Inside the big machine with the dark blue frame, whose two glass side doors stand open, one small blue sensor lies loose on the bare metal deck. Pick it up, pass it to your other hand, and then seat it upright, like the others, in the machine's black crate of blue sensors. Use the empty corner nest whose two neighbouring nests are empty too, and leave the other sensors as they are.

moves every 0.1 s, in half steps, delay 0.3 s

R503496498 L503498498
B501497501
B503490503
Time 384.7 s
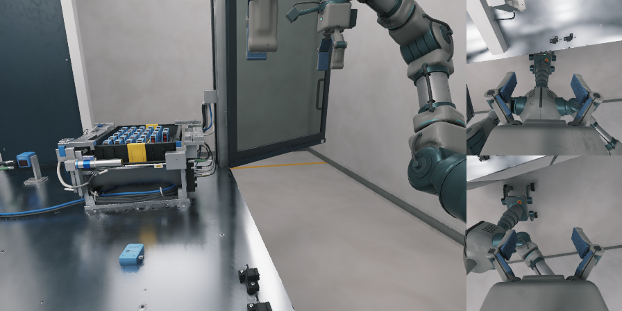C517 R558497414500600500503500600096e626482431 L509496327500600500503500600096e558480276

B505479506
B507468509
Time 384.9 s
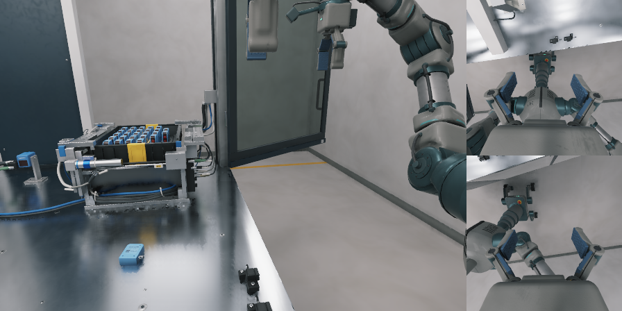C517 R558497414500600500503500600096e626482431 L509496327500600500503500600096e558480276

B510459512
B513452515
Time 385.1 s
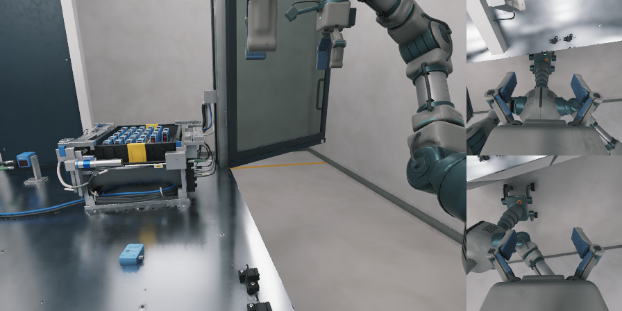C517 R557496415500600500502500600096e625482433 L508495327500600500502500600096e557480278

B514445517
B516440518
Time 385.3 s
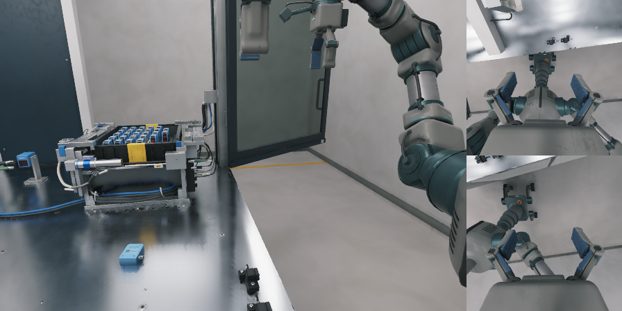C517 R554496421500600501501499600096e622482440 L506496332500600501501499600096e557480284

B517438519
B517436520
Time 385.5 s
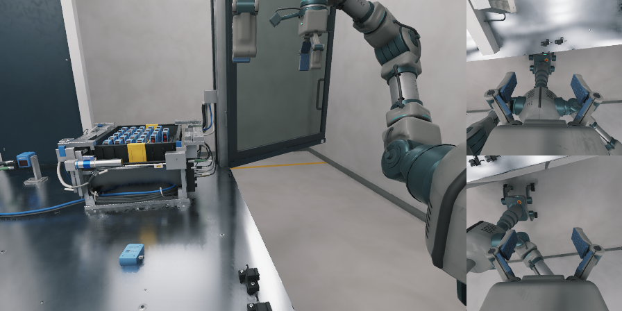C517 R549497433500600500499500600096e617482451 L504496343500600500499500600096e555480294

B517436520
B516438519
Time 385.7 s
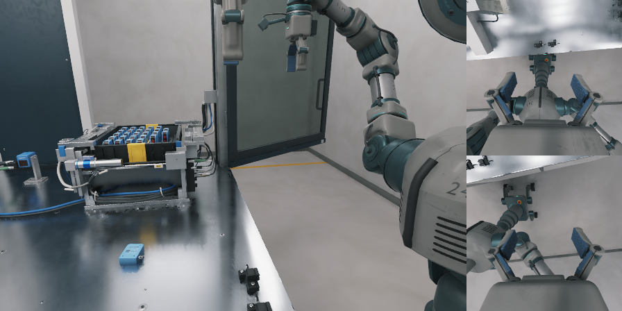C517 R543497445500600500496500600096e611482463 L500496354500600500496500600096e553480305

B516440518
B514446516
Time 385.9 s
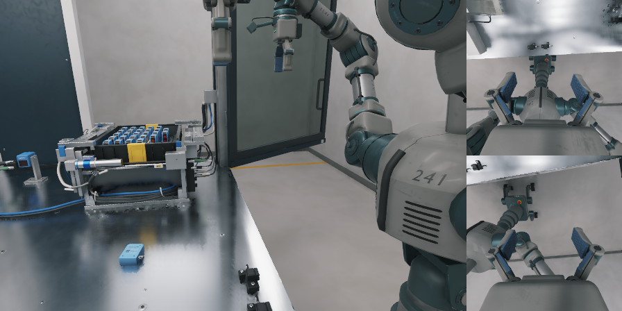C517 R536497456500600500493500600096e603482477 L496496364500600500493500600096e550480317

B513452515
B510460512
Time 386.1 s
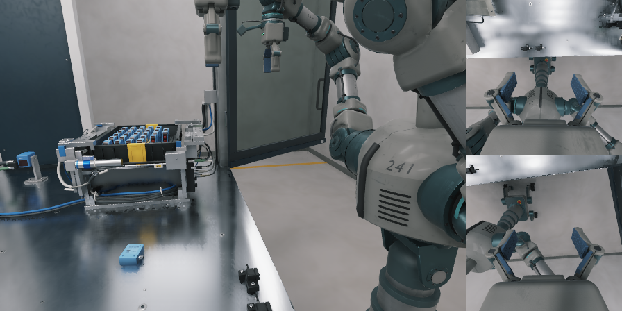C517 R529497468500600500490500599096e596482490 L491496374500600500490500599096e547480328

B508470509
B505480506
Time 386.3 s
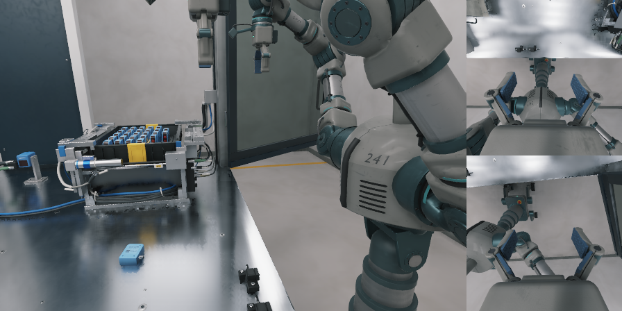C517 R523497478500600499488501599096e589482501 L487496384500600499487501599096e545480338

B502490503
hold
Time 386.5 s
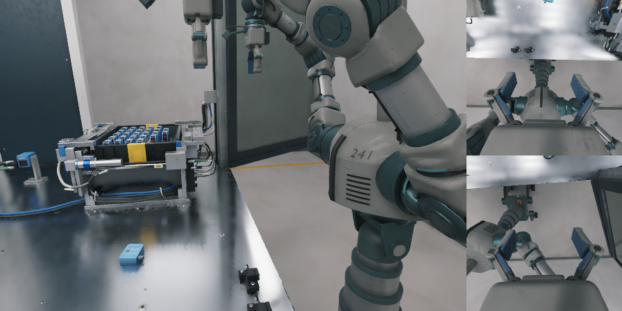C517 R518497484500600499486501599096e583481509 L484496390500600499486501599096e542480345

hold
hold
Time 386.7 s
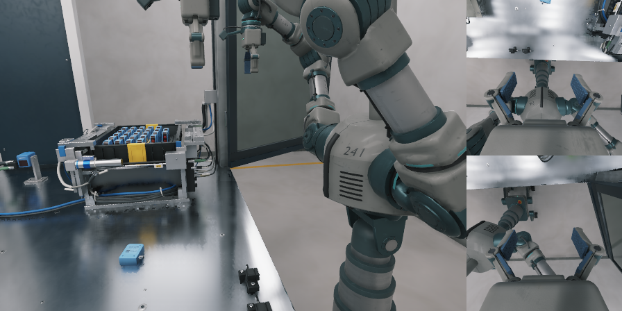C517 R516497487500600499485501599096e580481513 L483496392500600499485501599096e541480348

hold
L502500508
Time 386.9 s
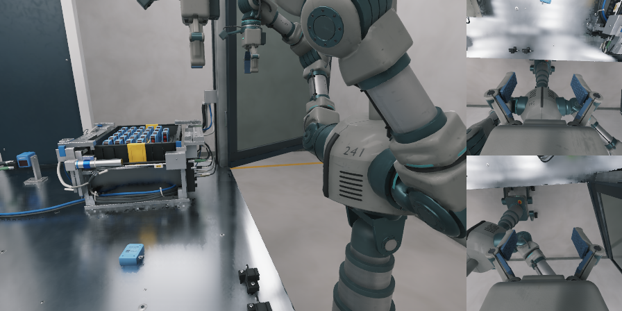C517 R516497486500600500485500599096e580481513 L483495391500600500485500599096e541479348

hold
hold
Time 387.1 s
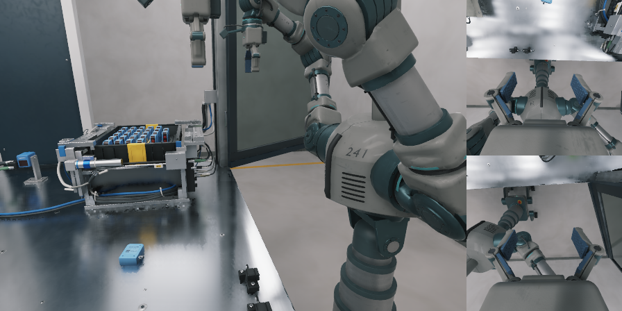C517 R517496484500600500485500599096e580481513 L484495389500600500485500599096e541480348

hold
hold
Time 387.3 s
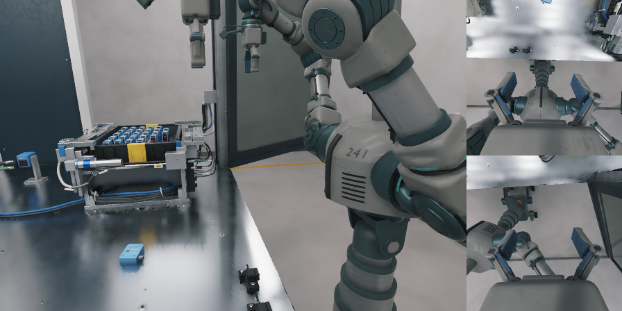C517 R516497485500600500485500599096e580481514 L484496390500600500485500599096e541480349

L497506495500504500500
L489518496500508500500
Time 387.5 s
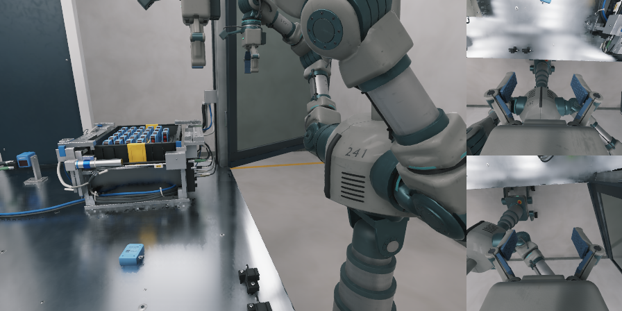C517 R516497486500600500485500599096e580482515 L484496391500600500485500599096e541480350

L480528496500514500500
L475534494500518500500
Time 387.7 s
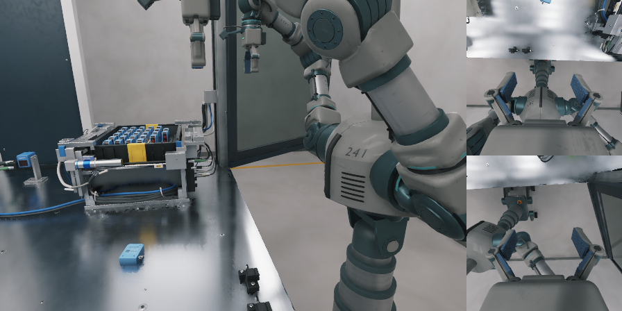C517 R516497486500600500485500599096e580482515 L483496391500600500485500599096e541480350

L470544492501522502500
L465552492501524502500
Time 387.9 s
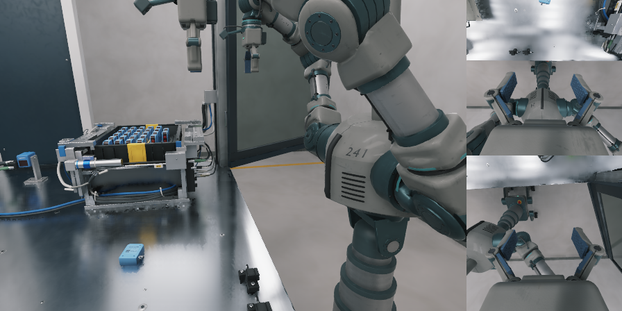C517 R517497486500600500485500599096e580482514 L482499391500600500489500599096e540481350

L458560491500530500500e470528497
L455566493500534500500e467532500
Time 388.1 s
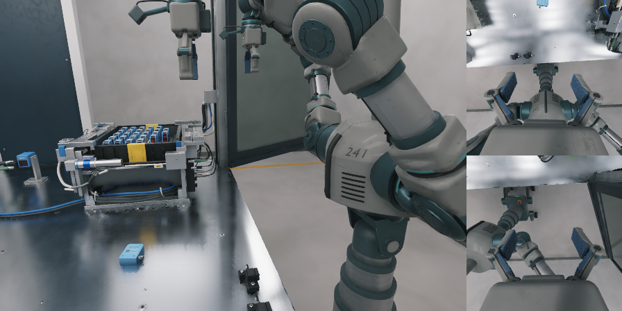C517 R516497486500600500485500599096e580482514 L478503391500600500497500600096e538482349

L455568495501534502500e464536499
L458566496501534502500e465538501
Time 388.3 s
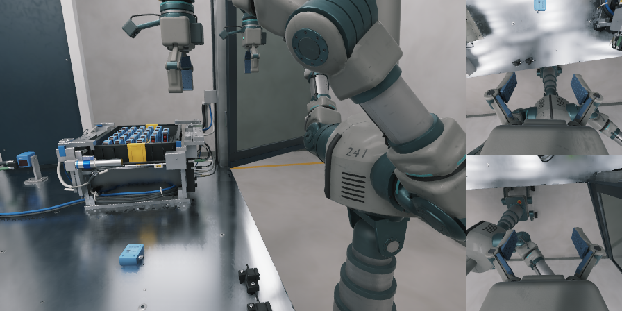C517 R516497486500600500485500599096e580482514 L474509390500600500507500600096e535485347

R504496498 L461562497501534502500
L462562498501534502474
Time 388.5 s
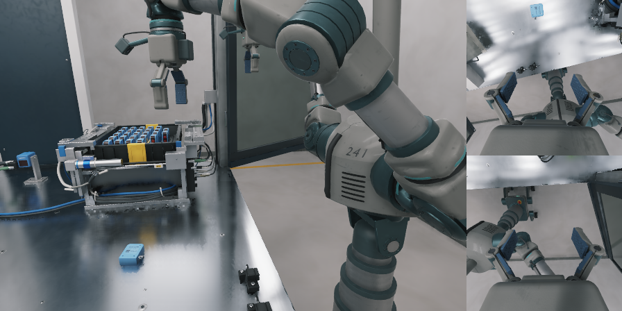C517 R516497486500600500485500599096e580481515 L468517389501600500520500598096e532488346

L465562497500534500500
L468562493498534501500
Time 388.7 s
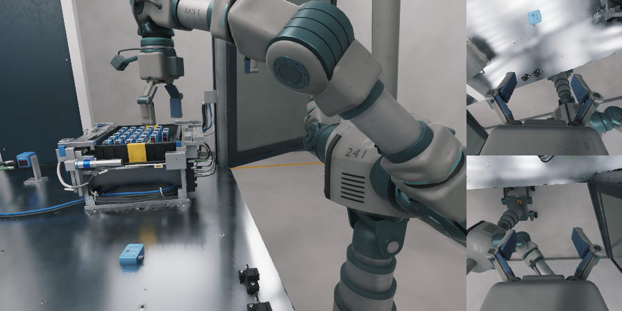C517 R516497486500600500485500599096e580482514 L463524389500600500532500595096e528492346

L468562493499534503500
L471560494501534502500e477536507
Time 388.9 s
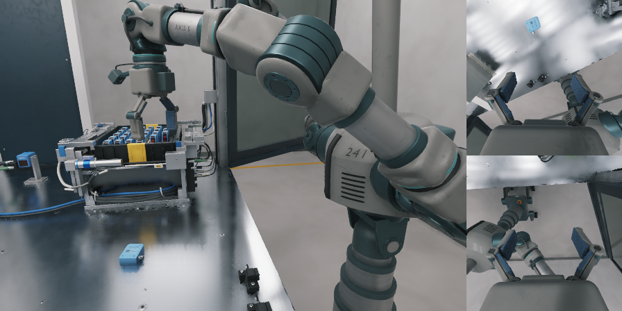C517 R517497486500600500485500599096e580482515 L459531389500600500544500590093e525496346

L473560495501536502500e477534508
L476558496501536502500
